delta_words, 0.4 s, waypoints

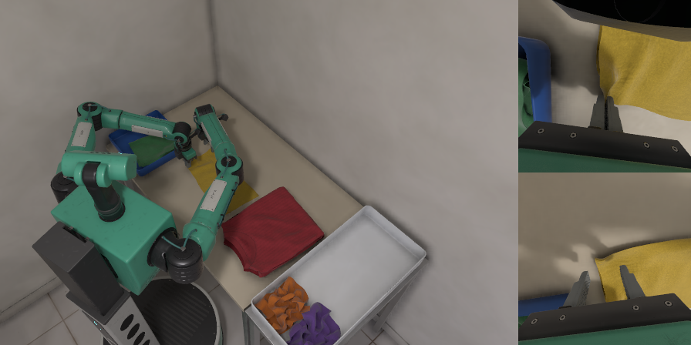R -233 1489 1317, 0 100 0, 64 0 -77, 50. L -327 1513 1226, 0 100 -1, 64 -1 -77, 3. Base. Camera 1543, 0 79 61, 100 0 0

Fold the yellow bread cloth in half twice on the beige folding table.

R right 0 tipaway 0 L up 6 tipaway 0 close 3 B500500500
